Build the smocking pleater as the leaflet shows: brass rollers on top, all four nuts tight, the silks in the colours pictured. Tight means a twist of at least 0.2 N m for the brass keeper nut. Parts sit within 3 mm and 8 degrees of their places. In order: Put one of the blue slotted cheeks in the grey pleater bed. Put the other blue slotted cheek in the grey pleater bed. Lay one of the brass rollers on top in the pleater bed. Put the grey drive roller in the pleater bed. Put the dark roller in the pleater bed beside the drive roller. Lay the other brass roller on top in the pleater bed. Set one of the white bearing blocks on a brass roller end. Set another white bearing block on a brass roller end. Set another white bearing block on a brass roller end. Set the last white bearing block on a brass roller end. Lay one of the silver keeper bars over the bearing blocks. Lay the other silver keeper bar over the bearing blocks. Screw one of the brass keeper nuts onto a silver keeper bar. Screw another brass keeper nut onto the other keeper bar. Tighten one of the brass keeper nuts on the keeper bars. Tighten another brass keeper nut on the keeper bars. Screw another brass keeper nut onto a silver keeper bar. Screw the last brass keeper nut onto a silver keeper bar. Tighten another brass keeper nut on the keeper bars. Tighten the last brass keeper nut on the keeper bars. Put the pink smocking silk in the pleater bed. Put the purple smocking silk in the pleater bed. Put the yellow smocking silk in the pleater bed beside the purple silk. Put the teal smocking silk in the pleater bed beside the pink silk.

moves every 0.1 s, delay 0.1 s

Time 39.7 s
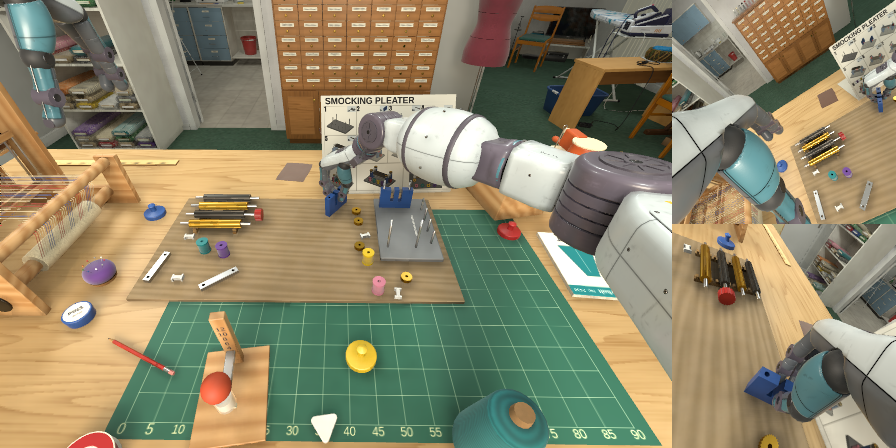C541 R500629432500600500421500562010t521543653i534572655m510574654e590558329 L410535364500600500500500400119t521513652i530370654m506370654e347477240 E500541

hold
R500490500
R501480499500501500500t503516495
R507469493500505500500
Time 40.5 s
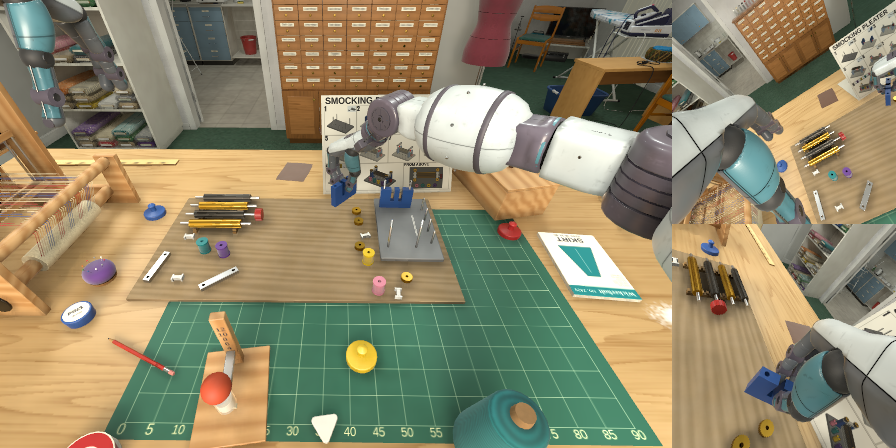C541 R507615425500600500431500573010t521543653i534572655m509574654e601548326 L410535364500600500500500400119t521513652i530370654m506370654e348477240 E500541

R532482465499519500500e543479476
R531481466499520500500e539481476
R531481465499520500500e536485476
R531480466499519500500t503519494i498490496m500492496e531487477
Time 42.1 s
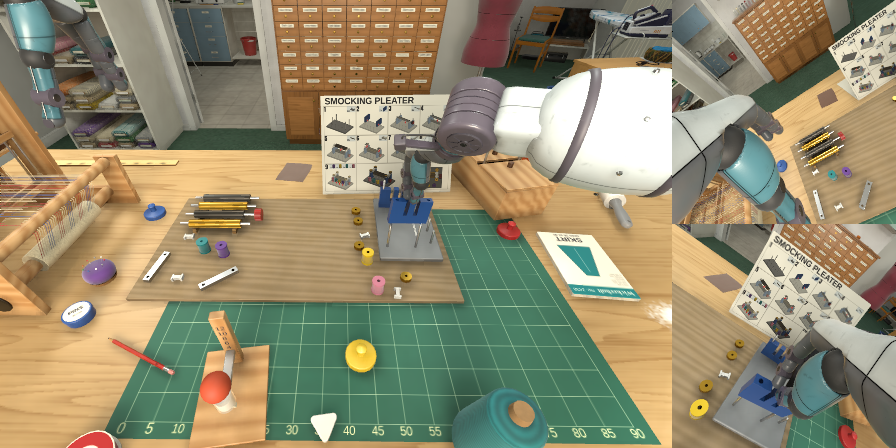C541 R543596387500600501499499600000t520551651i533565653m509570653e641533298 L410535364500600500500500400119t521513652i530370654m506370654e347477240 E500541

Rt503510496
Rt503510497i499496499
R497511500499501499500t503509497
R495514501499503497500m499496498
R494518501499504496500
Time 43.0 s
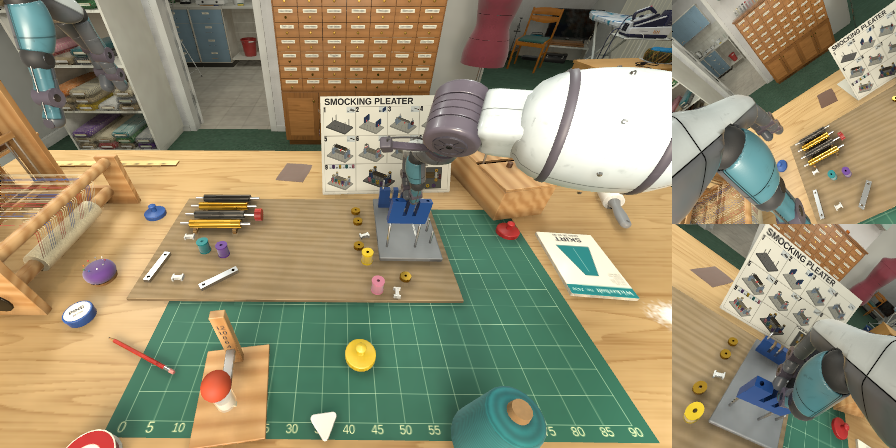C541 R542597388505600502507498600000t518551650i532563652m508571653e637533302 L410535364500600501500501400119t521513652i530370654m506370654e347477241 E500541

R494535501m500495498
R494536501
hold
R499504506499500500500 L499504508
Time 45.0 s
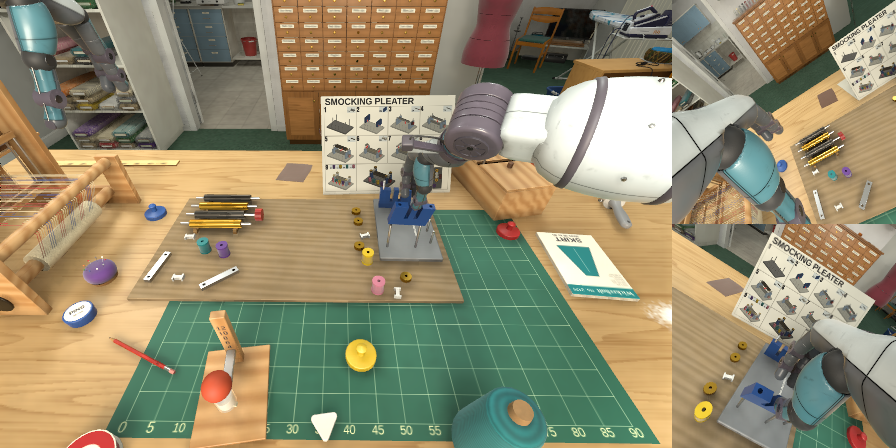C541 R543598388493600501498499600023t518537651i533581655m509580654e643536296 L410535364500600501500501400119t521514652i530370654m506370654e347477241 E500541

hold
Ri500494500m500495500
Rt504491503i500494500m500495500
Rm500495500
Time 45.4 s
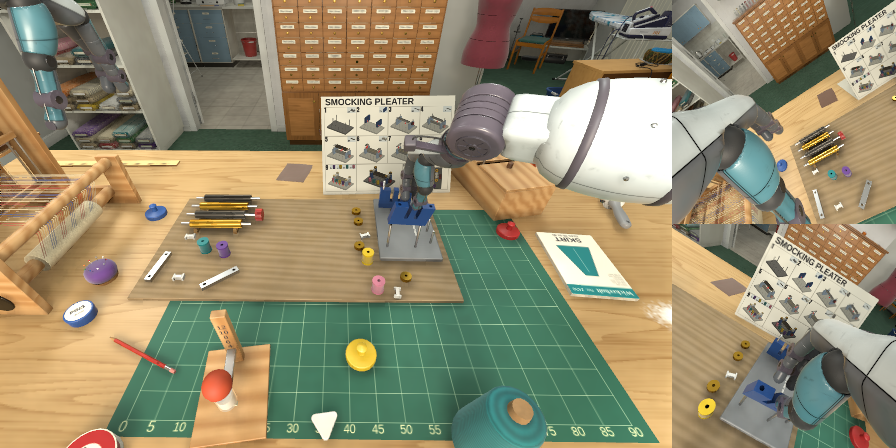C541 R543598388493600500497500600014t517540650i533575655m509575654e643536296 L410536364500600501500501400119t521514652i530370654m506370654e348477242 E500541

Rt505496502i500498499m500498499
Rt505506500i499494497m500495497
Rt506516497i498490496m499492495
Rt507521495i498489496m499490495
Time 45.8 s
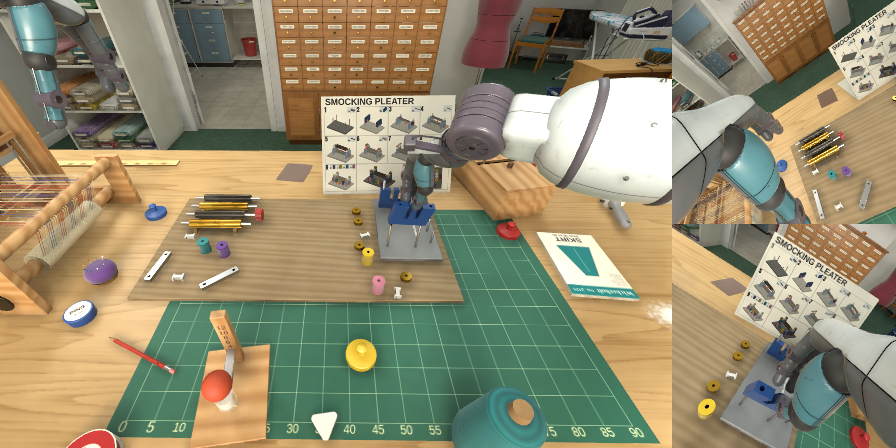C541 R543598387493600499497500600009t517540649i533569654m509570653e643536296 L410535364500600501500501400119t521514652i530370654m506370654e348477242 E500541

hold
hold
hold
Rt507519495i498490496m499493497
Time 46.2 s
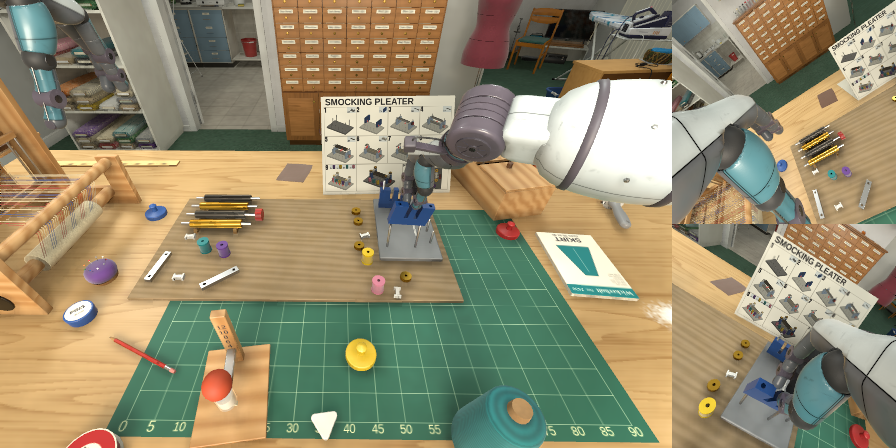C541 R543599387492600500497500600001t517544649i533565653m508565651e643536296 L410535364500600501500501400119t521514652i530370654m506370654e347477242 E500541

Rt507520495m499492497
hold
Ri498489496m500492497
Rt507521494
Rm500491497
hold
R498522505t507520494
R498519505t507519495i499490497m499493497
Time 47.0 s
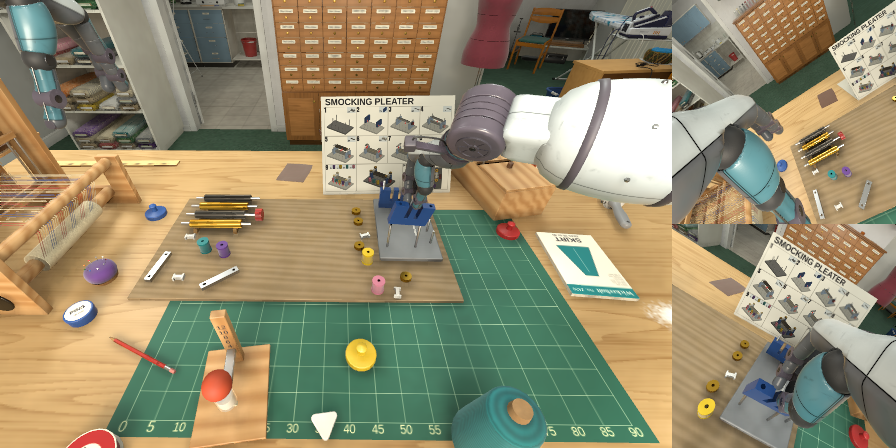C541 R543598387493600500498500600000t517544650i532564653m509564652e643536296 L410535364500600501500501400119t521514652i530370654m506370654e347477242 E500541

R498516505t507517496i499491497
R498513504t507516496i499492497m500494497
R498510504i498492497m500494498
R498508503t506514497i498493498m500495499
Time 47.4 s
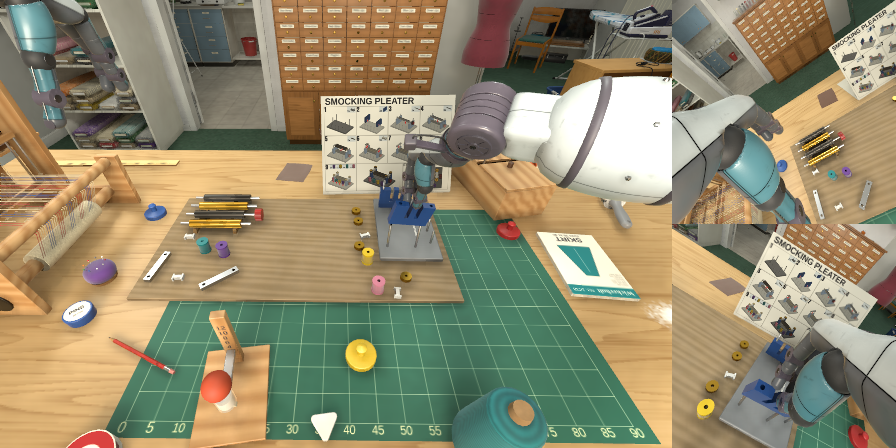C541 R543598387493600500498500600000t517544651i533563654m508563652e643536295 L410535364500600501500501400119t521514652i530370654m506370654e347477241 E500541

R497505503t506512498i499494498m499497499
R497503502t505510498i499495498 L499502502
R498501502t502505499i500498499m500499499
R498501502t500500499i500501500m501501500
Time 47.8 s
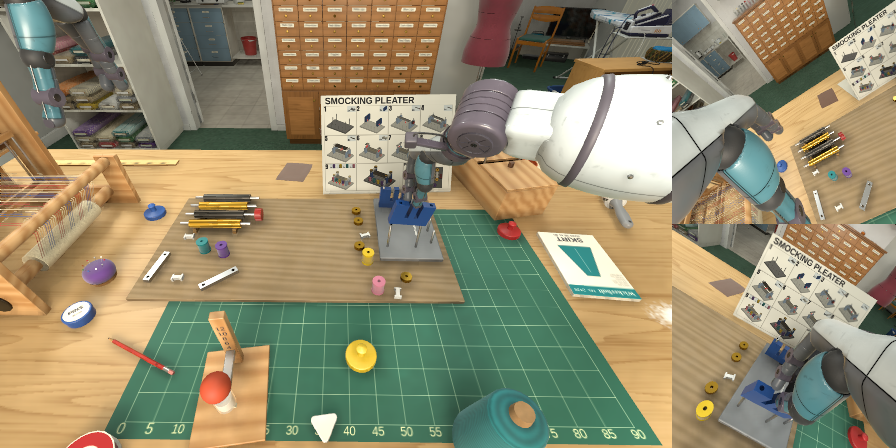C541 R543597387493600500497500600000t517543652i533563654m508562652e643536295 L410535364500600500500500400119t521514652i530370654m506370654e347477240 E500541

R498501501t500499499i500501500
Ri500502500m500502500
Rt500498500
Rt500497500i500503500m500503500
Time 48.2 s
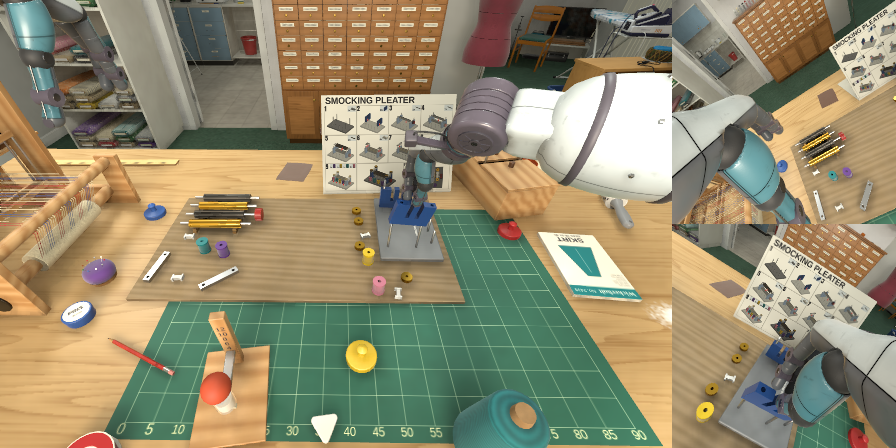C541 R543597387493600500497500600001t517542651i533564654m509563652e644536294 L410535364500600500500500400119t521514652i530370654m506370654e347477240 E500541

Rt501494501i500507501m500507501
Rt503490502i500514501m500515502
Rt503488502i500517501m500517502
Rt503487501i500515500m500516501
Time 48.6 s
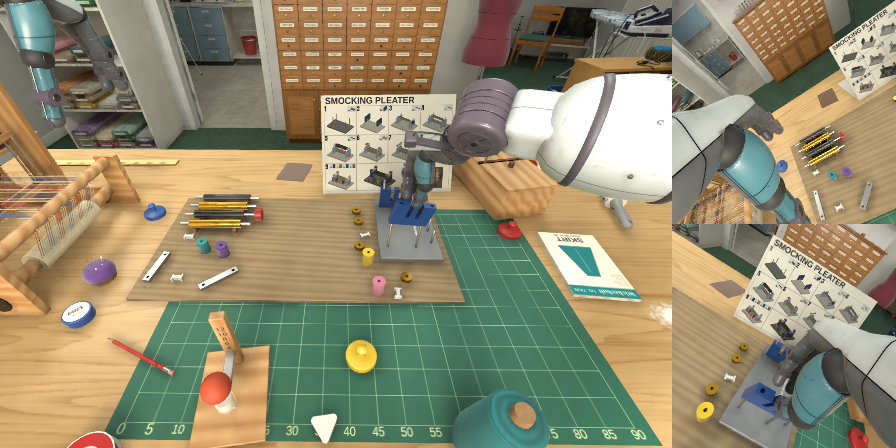C541 R543597387492600500497500600015t518536652i533572654m509571653e644536294 L410535364500600500500500400119t521514652i530370654m506370654e347477240 E500541

hold
Rt501497500i501504500
Rt501501500
R501502500
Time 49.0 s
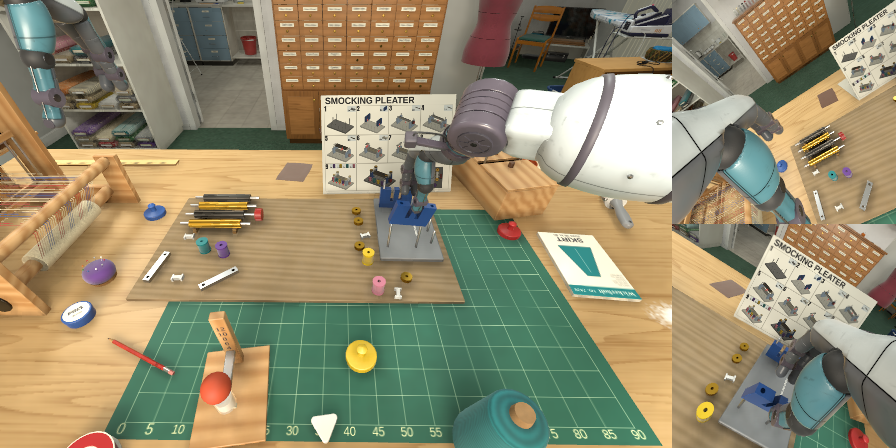C541 R543597387492600500497500600042t521525653i534586655m509587654e644536294 L410535364500600500500500400119t521514652i530370654m506370654e347477240 E500541

Rt501503500i500501500
Rt500503500
hold
hold
R501502498503499502500e505500494
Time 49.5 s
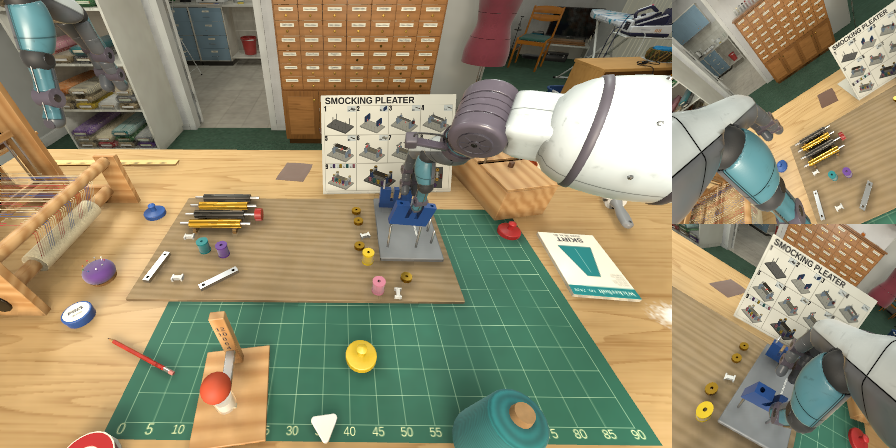C541 R543597387492600500497500600038t521529653i534587655m509587654e644536294 L410535364500600500500500400119t521514652i530370654m506370654e347477240 E500541

R503503495506499504500
R505504492508498505500
R506504491508498505500
R505505493508498505500
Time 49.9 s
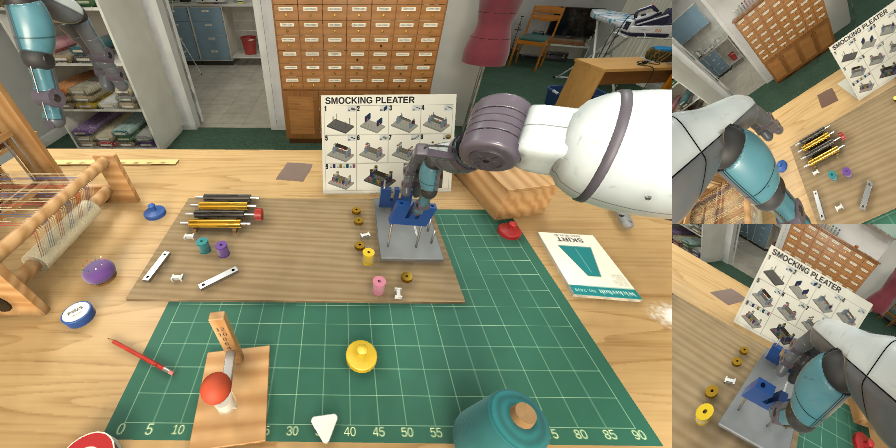C541 R544598385488599508495491599038t521529653i534587655m509587654e647537290 L410535364500600500500500400119t521514652i530370654m506370654e347477240 E500541

R504506495507498504500
R501509498
R498511500
R497513502
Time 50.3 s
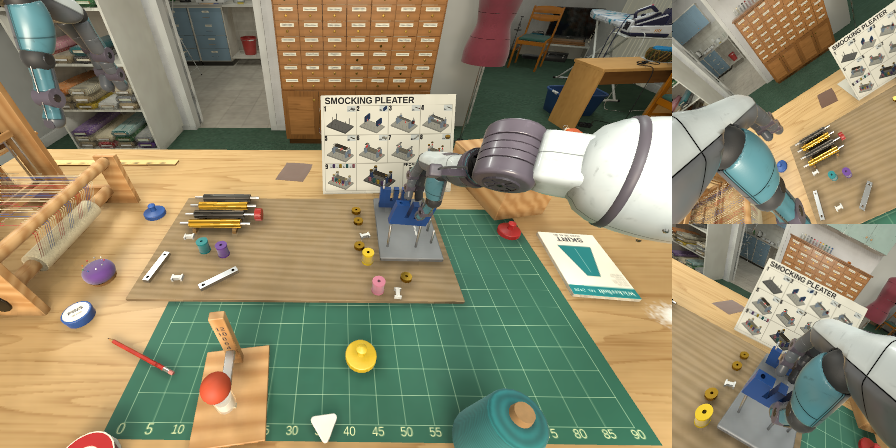C541 R545600384483597515494483598038t521529653i534587655m509587654e652541284 L410535364500600500500500400119t521514652i530370654m506370654e347477240 E500541

R498511502
R499508501
hold
hold
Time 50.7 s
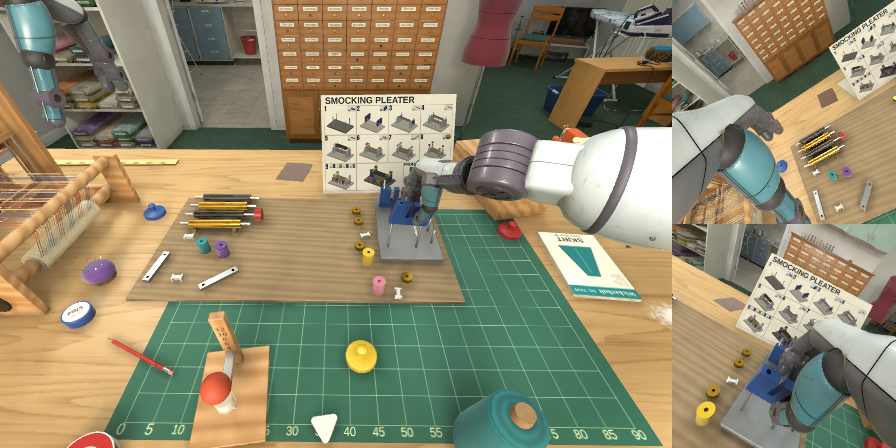C541 R544604384483597515494484598038t521529653i534587655m509587654e651543285 L410535364500600500500500400119t521514652i530370654m506370654e347477240 E500541

Rt500501500i500498500m500499500
Rt500504500i500495500m500496500
Ri500495500
Rt500504500i500495500m500496500
Rt500503500i500495500m500496500
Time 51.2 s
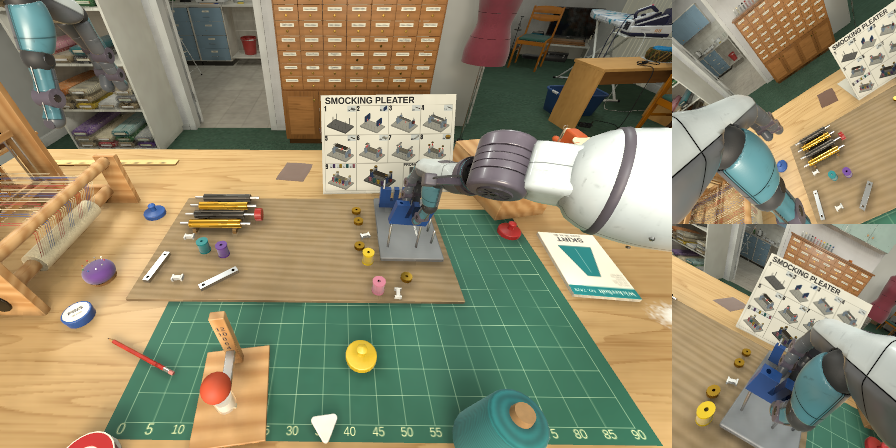C541 R544604384483597515494484598032t521532653i534583655m509584654e651543285 L410535364500600500500500400119t521514652i530370654m506370654e347477240 E500541

Rt500503500i500495500m500496500
Rt500503500i500494500m500496500
Rt500503500i500494500m500496500
Rt500503500i500494500m500496500
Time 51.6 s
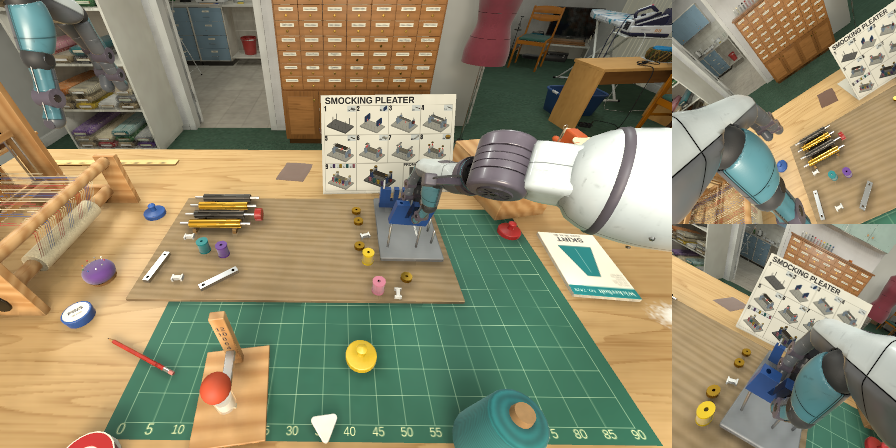C541 R544604384483597515494484598024t522535653i534578655m509580654e651543285 L410535364500600500500500400119t521514652i530370654m506370654e347477240 E500541

Rt500504500i500497500m500496500
Rt500504500i500500499m500496500
Rt500504500m500499500
Rt500508498i499494499m500496499
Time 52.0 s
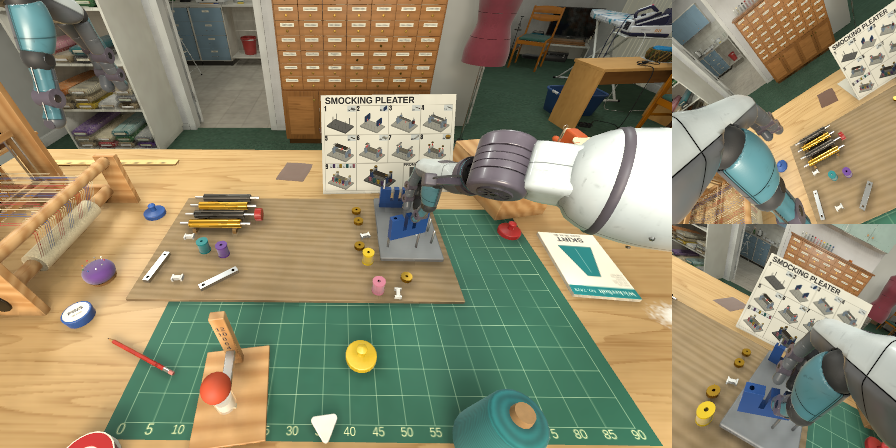C541 R544604384483597515494484598014t522539653i534572655m509575654e651543285 L410535364500600500500500400119t521514652i530370654m506370654e347477240 E500541

Rt502518494i498488497m499492496
Rt500500501i500499500m500498500
Rt499497502i501502501m500499501
Rt499495503i501504502
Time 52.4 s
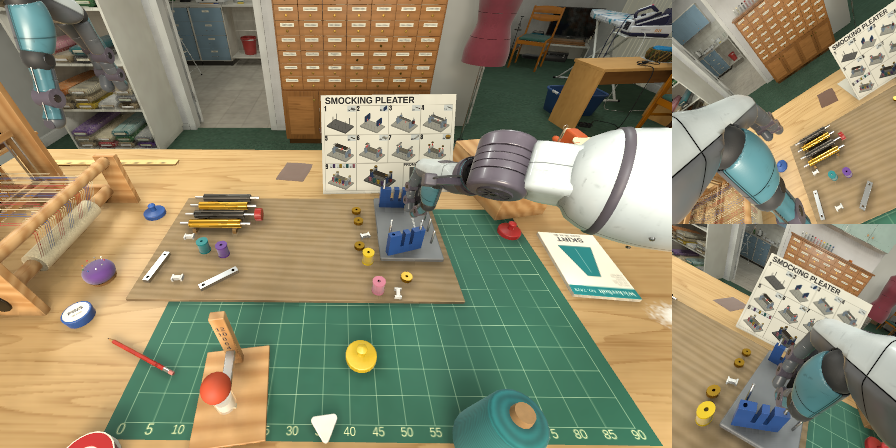C541 R544604384483597515494484598000t523551650i533566653m508568652e651543285 L410535364500600500500500400119t521514652i530370654m506370654e347477240 E500541

Rt500504499i500498500m500499500
Rt502516495i498492497m500493497
Rt500502500i500499500m501500500
Rt499496502i501503501m500502501
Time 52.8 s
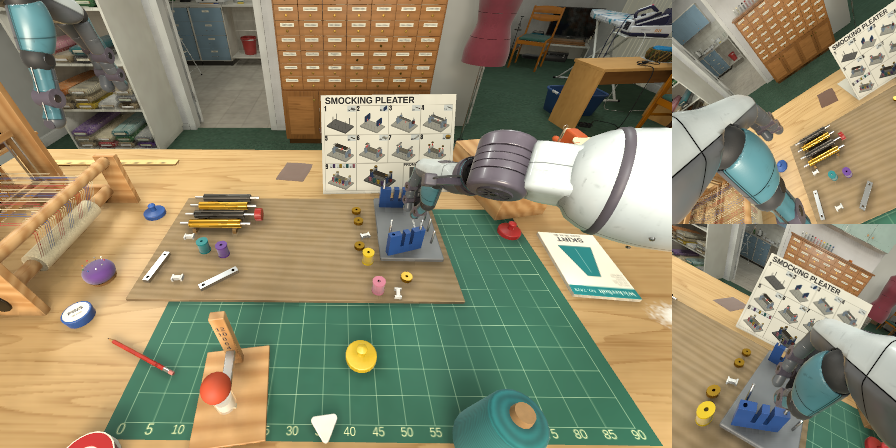C541 R544604384483597515494484598000t522551651i533566654m509568653e651543285 L410536364500600500500500400119t521514652i530370654m506370654e347477240 E500541

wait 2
Ri500501500
hold
R500499500
hold
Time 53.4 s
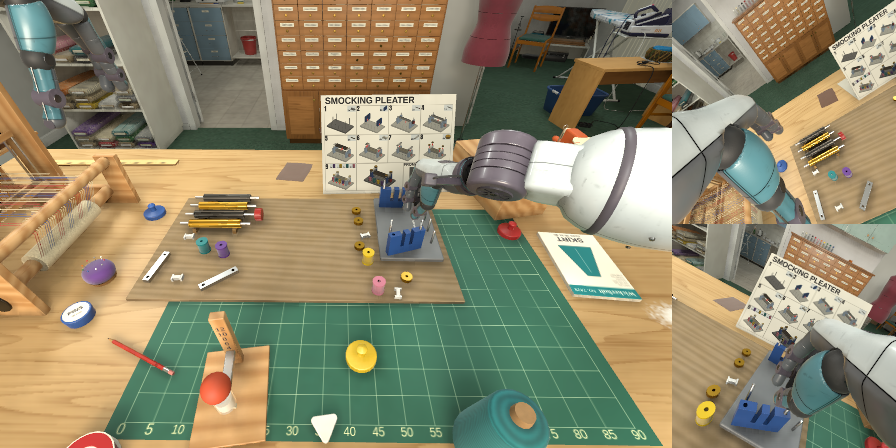C541 R544604384483597515494484598002t521547653i534570654m509570654e651543285 L410536364500600500500500400119t521514652i530370654m506370654e347477240 E500541

R500499500
hold
hold
R499501500499498498500t500496500i500503500m500503500
R498502500497495496500t500492500i500507500m500507500
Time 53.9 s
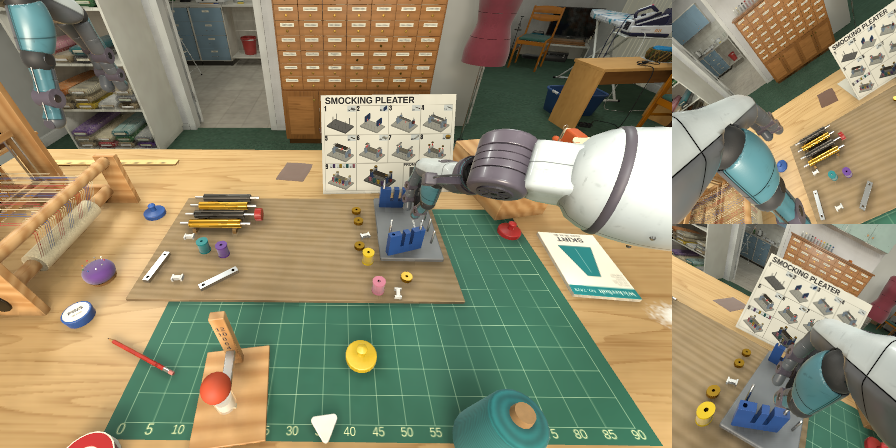C541 R544604384483597515494484598003t521547653i534570654m509570654e651543285 L410536364500600500500500400119t521514652i530370654m506370654e347477240 E500541

R497504501495492493500t500490500i500510500m500510500e493489510
R497506502493490491500t500489500i500511500m500511500e491486513
R496507502493488490500t500490500i500510501m500510501
R496510501493489491500
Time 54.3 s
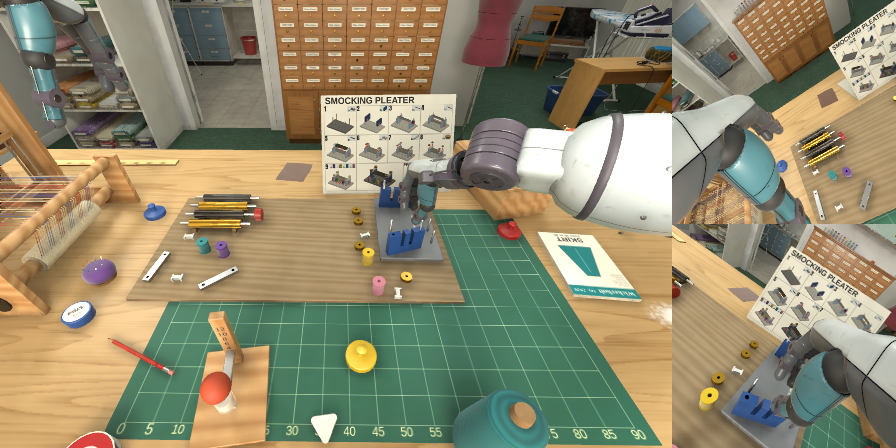C541 R544606384490599508483490598022t521537653i534580654m509580654e648540289 L410535364500600500500500400119t521514652i530370654m506370654e347477240 E500541

R497514500495493494500i500503500
R499516500497496497500
R500512500
hold
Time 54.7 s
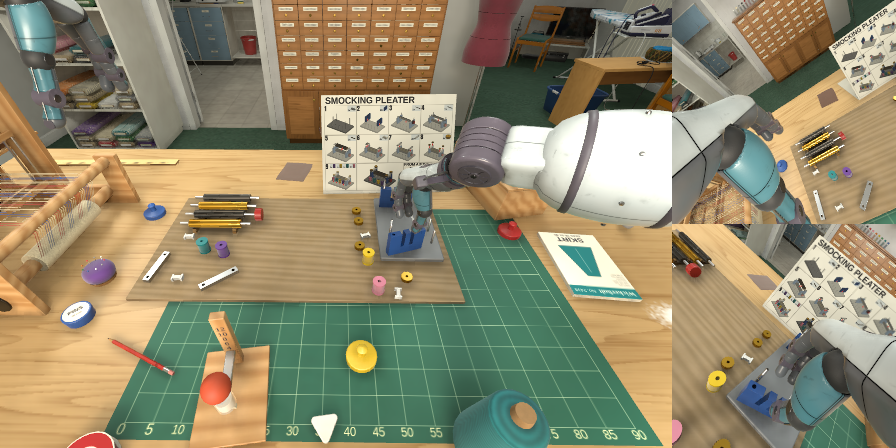C541 R543611384499600500471500596035t521530653i534586655m509586655e645539293 L410536364500600500500500400119t521514652i530370654m506370654e348477240 E500541

hold
hold
hold
R500508500
R500516500501501499500
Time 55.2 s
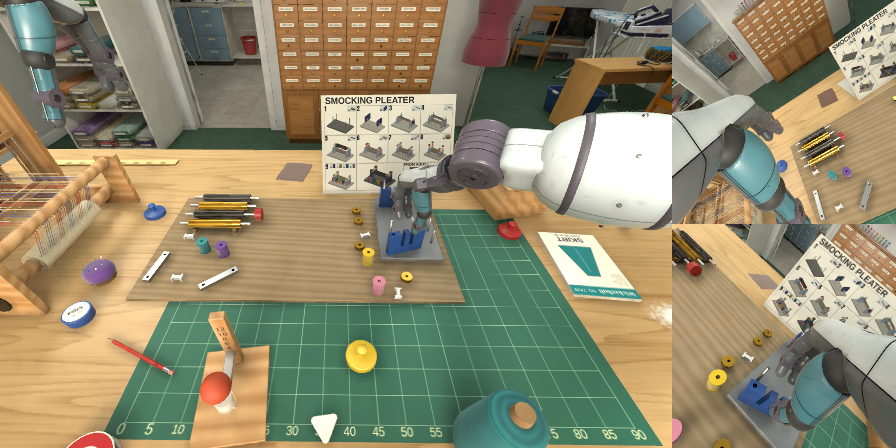C541 R543612384499600500471500596035t521530653i534586655m509586655e645539293 L410535364500600500500500400119t521514652i530370654m506370654e348477240 E500541

R500522500e497507503
R499521501
R500520501
R500518500
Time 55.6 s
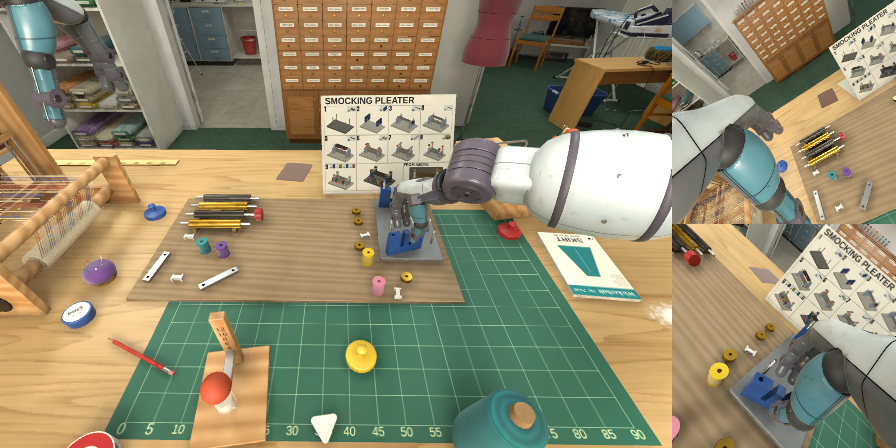C541 R543619385500600501472499596035t521530653i534586655m509586655e644542294 L410536364500600500500500400119t521514652i530370654m506370654e347477240 E500541

R500511500
hold
hold
Rt501503500i500498500m500498500
